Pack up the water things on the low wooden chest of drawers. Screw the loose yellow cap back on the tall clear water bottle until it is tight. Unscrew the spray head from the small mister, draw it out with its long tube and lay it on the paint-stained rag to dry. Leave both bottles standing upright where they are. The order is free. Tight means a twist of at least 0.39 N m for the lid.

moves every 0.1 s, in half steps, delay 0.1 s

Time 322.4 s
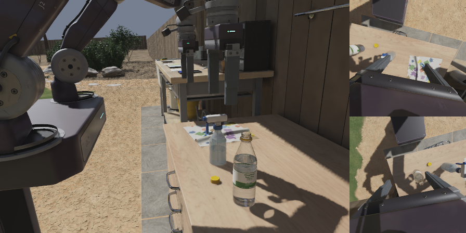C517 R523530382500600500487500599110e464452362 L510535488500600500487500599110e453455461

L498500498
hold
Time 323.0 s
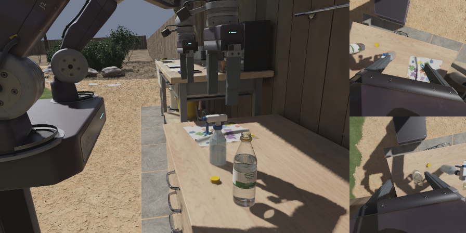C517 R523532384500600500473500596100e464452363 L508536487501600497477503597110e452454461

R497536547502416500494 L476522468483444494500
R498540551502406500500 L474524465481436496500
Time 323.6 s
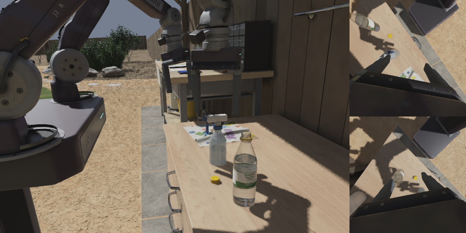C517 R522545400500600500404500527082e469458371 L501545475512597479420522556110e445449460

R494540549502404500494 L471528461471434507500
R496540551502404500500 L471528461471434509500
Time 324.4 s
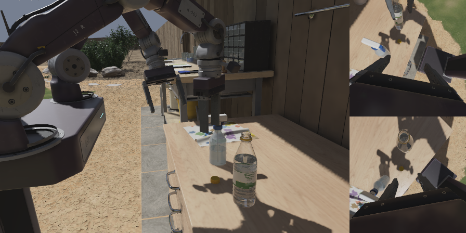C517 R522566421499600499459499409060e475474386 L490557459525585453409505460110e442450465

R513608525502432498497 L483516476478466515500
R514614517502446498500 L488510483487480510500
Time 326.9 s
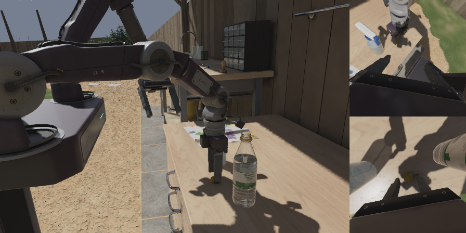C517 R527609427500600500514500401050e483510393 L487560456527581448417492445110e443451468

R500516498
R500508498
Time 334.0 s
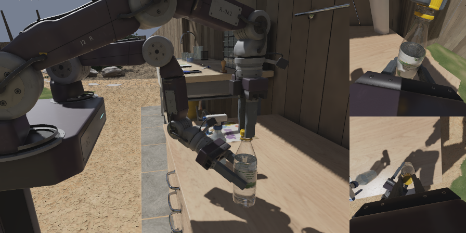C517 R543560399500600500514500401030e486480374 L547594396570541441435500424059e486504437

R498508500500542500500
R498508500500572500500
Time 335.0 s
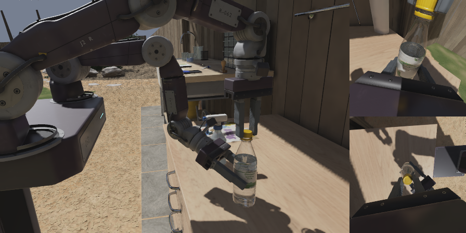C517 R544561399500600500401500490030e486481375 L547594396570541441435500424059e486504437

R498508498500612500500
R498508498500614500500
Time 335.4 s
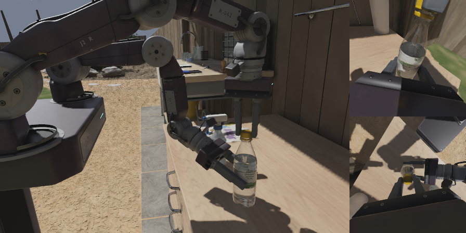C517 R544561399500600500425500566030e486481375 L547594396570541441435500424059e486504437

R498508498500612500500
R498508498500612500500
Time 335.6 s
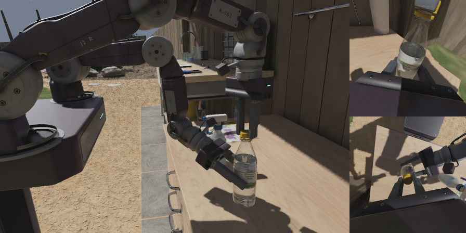C517 R544561399500600500467500594030e486481375 L547594396570541441435500424059e486504437

R498508498500612500500
R498508498500612500500
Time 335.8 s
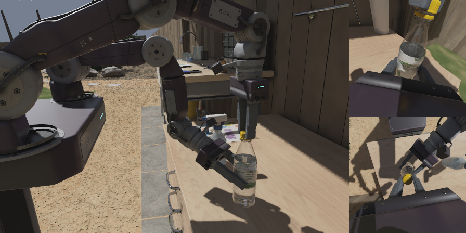C517 R544561399500600500507500600030e486481375 L547594396570541441435500424059e486504437

R498508498500614500500
R498508498500614500500
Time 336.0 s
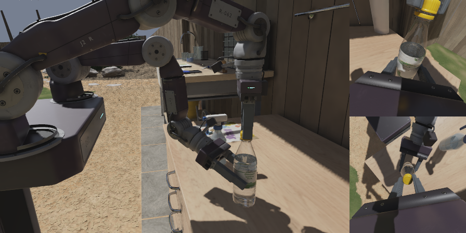C517 R544561399500600500537500593030e486481375 L547594396570541441435500424059e486504437

R498508498500612500500
R498510498500612500500
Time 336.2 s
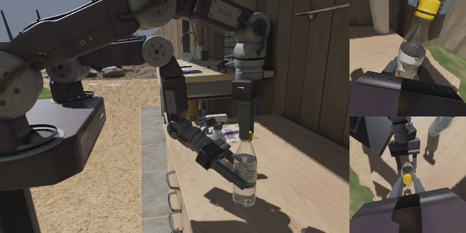C517 R544561399500600500571500570030e486481374 L547594396570541441435500424059e486504437

R498510498500612500500
R498510498500614500500
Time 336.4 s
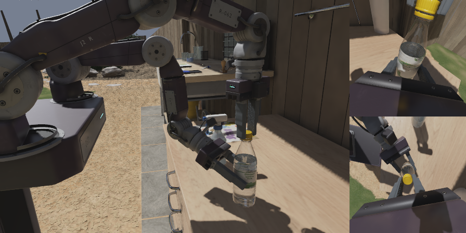C517 R544561399500600500596500528030e486480374 L547594396569541440435500424059e486504438

R498508498500612500500
R498508498500596500500 L500498500500496500500
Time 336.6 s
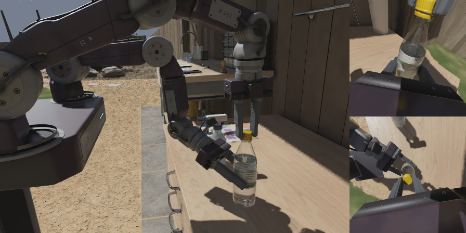C517 R544561399500600500600500498031e486480374 L547594396569541440434500425058e486504438

R496508500500572500500
R496506498500542502500
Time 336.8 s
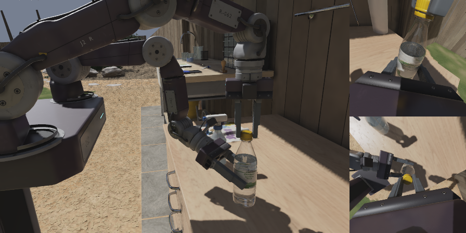C517 R544562399500600500595500468031e486480375 L547594396569541440434500425059e486504438

hold
R496506498
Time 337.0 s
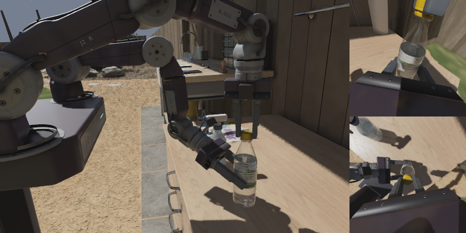C517 R544562399500600500591500459031e486480374 L547594396568541439434500425059e486504438

hold
R496506498500506500540
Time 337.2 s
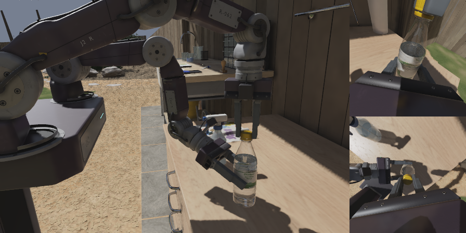C517 R543562399500600500591500459030e486480374 L547594396569541440434500425059e486504438

R496506498500506500540
R498504500500504500540
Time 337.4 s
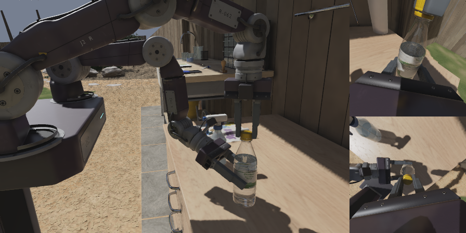C517 R543562399500600500591500458054e486480374 L547594396569541440435500424059e486504438

R498498500500502500523
hold
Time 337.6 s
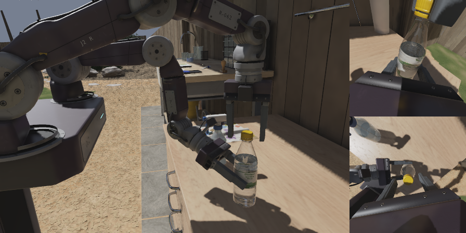C517 R543563399500600500590500457082e486480375 L547594396570541441436500424059e486504437

hold
R498494498500500500510
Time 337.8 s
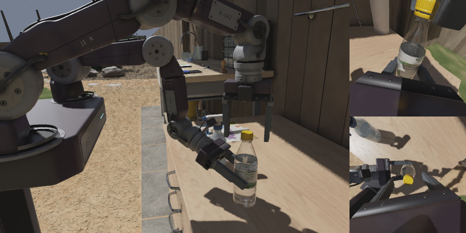C517 R543563399500600500590500457092e486480375 L547594396570541441435500424059e486504437

R498472498
R492448501502500500508
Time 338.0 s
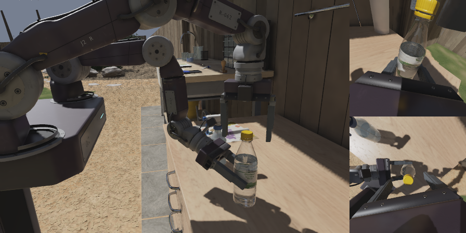C517 R543562399500600500590500457102e486480374 L547594396570541441435500424059e486504437

R465440510512500499500
R434450520522500496500
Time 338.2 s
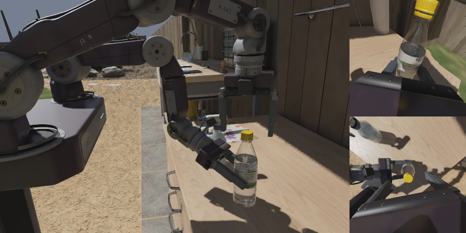C517 R542556400500600501590500457110e482474373 L547594396570541441435500424059e486504437

R408472523530500495500 L498498498
R394492526536500494500
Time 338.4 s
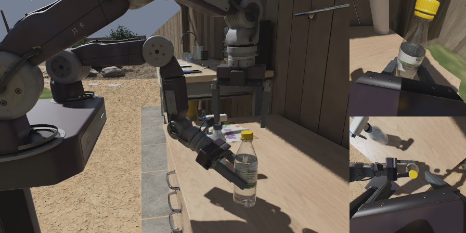C517 R531551403503599514590503457110e474462369 L547594396570541441435500424059e486504437

R386502527538500494500
R380504528540500493500
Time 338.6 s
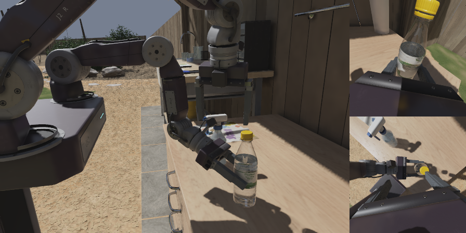C517 R520551406506596527591506458110e465453365 L547594396570541441435500424059e486504437

R381502530540500495500
R387500529538500496500
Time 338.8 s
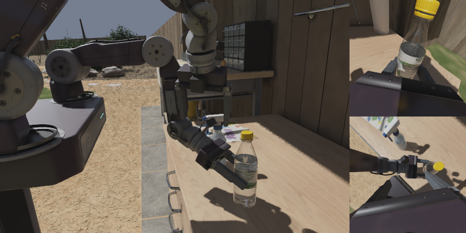C517 R510552408508592537591509459110e457448362 L547594396570541441435500424059e486504437

R402502525534500496500
R421506517528500495500 L498498500500500500540
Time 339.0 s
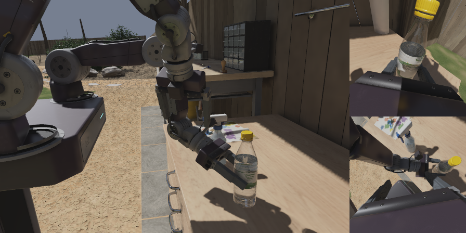C517 R499552411510587549591512460110e451445360 L547594396570541441435500424059e486504437

R451506510516500498500 L498498500500500500540
R480504504506498499500 L498498500500500500540
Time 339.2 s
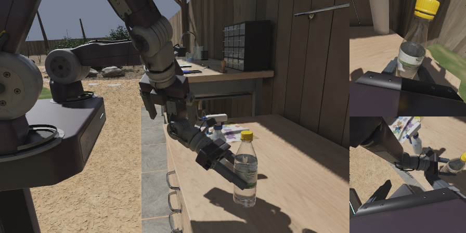C517 R491552412512582556591514461110e449444359 L547594396570541441435500424060e486504437

L498498500500500500537
R498500500
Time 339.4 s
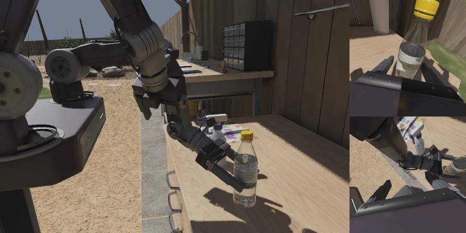C517 R491553413512581557591514461110e450445359 L547594396570541441435500424099e486504437

hold
hold
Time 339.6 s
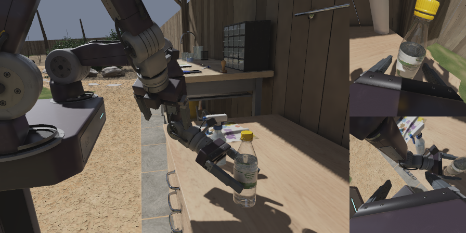C517 R491553413511581557591514462110e450445359 L547594396570541441435500424110e486504437

hold
hold
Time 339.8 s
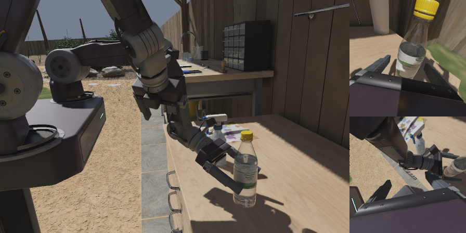C517 R490553413511581557591514462110e450445359 L547594396570541441435500424110e486504437

L485492512
L465482528
L443464549504502500500
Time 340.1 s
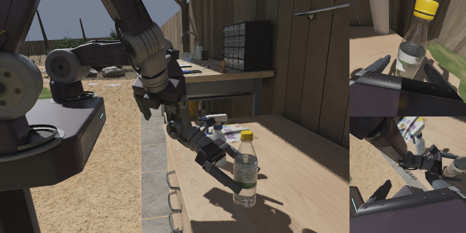C517 R491553413511581557591514462110e450445359 L545593398570541441436500424110e485502440

L429450563510506499500
L431430562531520492500
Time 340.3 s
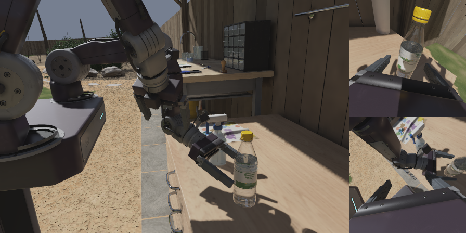C517 R490553413511581557591515462110e450445359 L538589404569542442435502424110e484495445

L440414555557538487500
R510512513507504495500 L449406548573554486500
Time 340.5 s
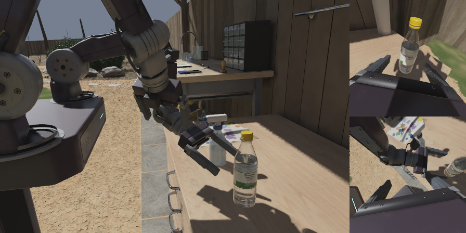C517 R490553413511581557591515462110e450445359 L531581410566548442429515431110e478481450

R527532527515508488500 L455406545577564485500
R543550539522510481500 L463412543571566486500
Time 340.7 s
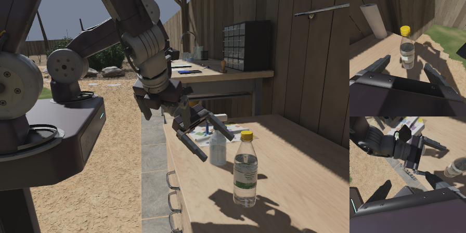C517 R493556416515578561591514460110e455447362 L525569416554563445416539462110e468465451

R554558546527512475500 L467420542561564489500
R562564547531516470500 L471428542555566490500
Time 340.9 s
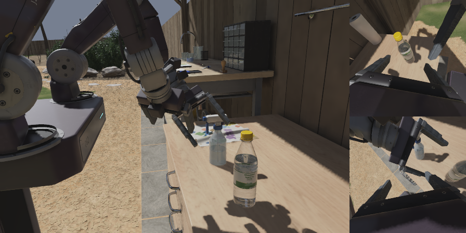C517 R497561420521572566590512459110e465454367 L522562419547571448413547484110e458455450

R570572550534518466500 L475438545555574488500
R575580554538518463500 L484450550556582483500
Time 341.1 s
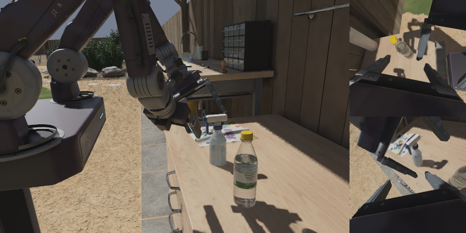C517 R503568425531561572589508455110e477467374 L519555424538579452415551515110e452451449

R573586556538518465500 L496468553552586482500
R567584559535514470500 L506486552548588480500
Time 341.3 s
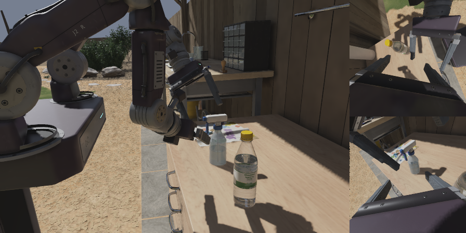C517 R512577432543546578587503451110e486487381 L518550429530586458429549550110e450450449

R564578563526510477500 L516502549544590481500
R556568566517506486500 L521510544542592481500
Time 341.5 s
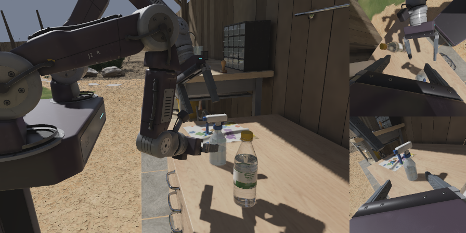C517 R519586438550533580585501447110e487503386 L519549435524590464453543577110e452451449

R545552561 L523514544538594482500
R531534545 L521514546536594484500
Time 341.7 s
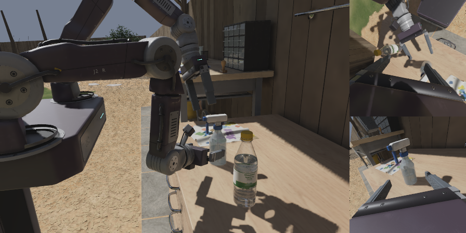C517 R526594447552526581584500446110e486512389 L522551441518594472494529595110e456454450

R515516522500502500500 L521514546535594488500
L521514544531594490500
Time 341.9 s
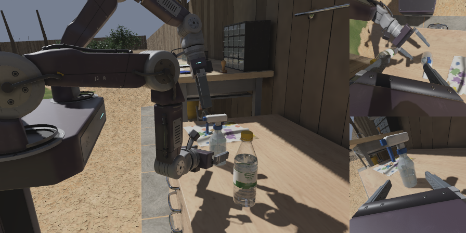C517 R528596450552526581584500446110e485515390 L524552445515596477520520596110e460457450

L521514542529596493500
L523514542528596497500
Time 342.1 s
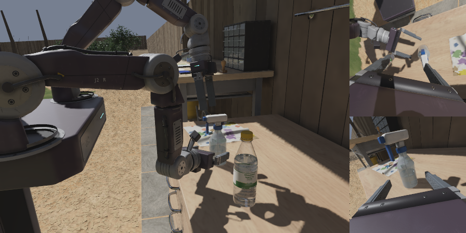C517 R528596450553526581584500445110e485515390 L527555450509598485561507579110e463460451

L525514541526598501500
L523514540523592503500
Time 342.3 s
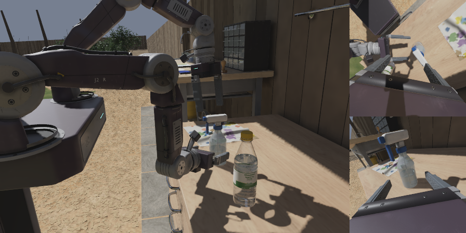C517 R528596450553526581584500445110e485515390 L529556454506599490580502560110e468465451

L518512534517576504500
L513508525512554503500
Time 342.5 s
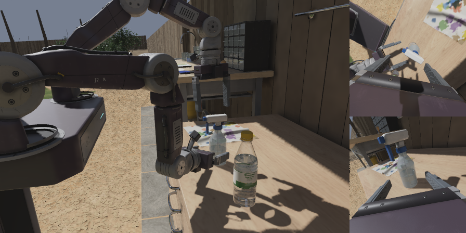C517 R528596450553526581584500445110e485515390 L531557458501600496595500531110e471469451

L505502511506528501500
hold
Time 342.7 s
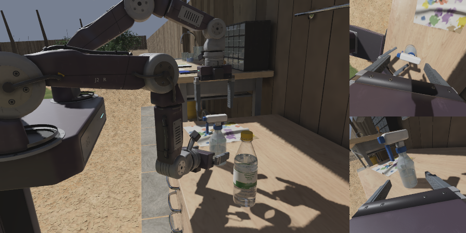C517 R528596450553526581584500445110e485515390 L532558461499600499599501513110e472471451

hold
hold
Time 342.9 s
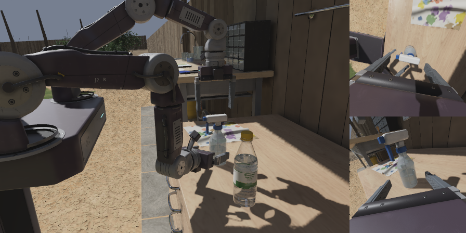C517 R528596450553526581584500445110e485515390 L532558461500600499599500513110e472471451

hold
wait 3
R508504515500500500497 L498498498
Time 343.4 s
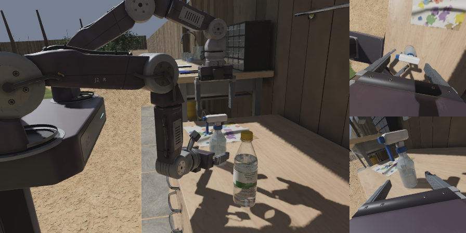C517 R528596450553526581584500445110e485515390 L532558461500600499599500513110e472471451

R518508532500500500493
R530512547
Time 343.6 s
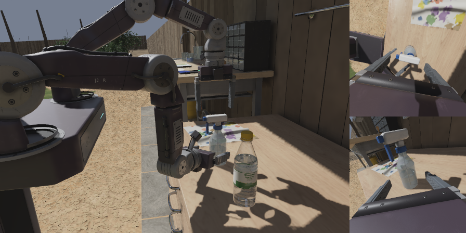C517 R530597454553526581584500445103e484517391 L532558461500600499599500513110e472471451

R536514554500500500497
R532514551
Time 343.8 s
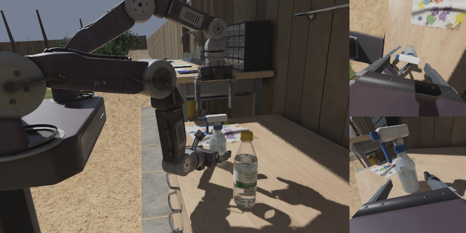C517 R534599460553526581584500446100e483520393 L532558461500600499599500513110e472471451

R523510540
R513506523
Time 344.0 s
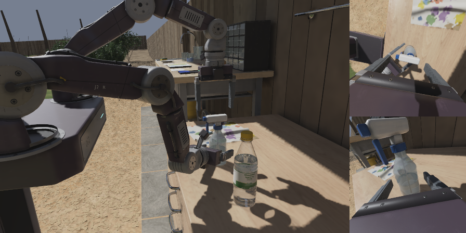C517 R537600465553526581584500446100e482524393 L532558461500600499599500513110e472471451

R505500509500500500460
R500498502500500500460
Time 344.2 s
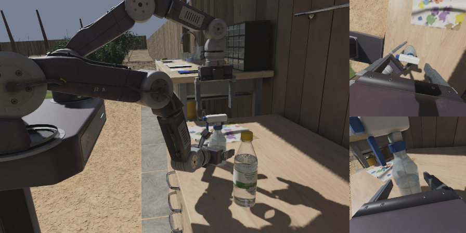C517 R538601466552526581584500446070e481525394 L532558461500600499599500513110e472471451

R500498500500500500460
R500498498500502500490
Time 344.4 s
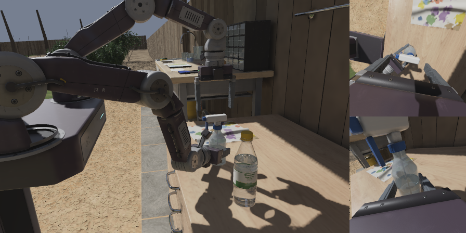C517 R538601466552526581584500446064e481525394 L532558461500600499599500513110e472471451

R498498498500502500490 L498500498
R498498498500500500490 L498508498
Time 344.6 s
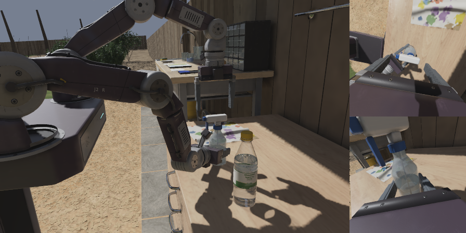C517 R538601466553526581583500445064e481525394 L532559461500600499599500513110e472471451

L498520496
L498532498
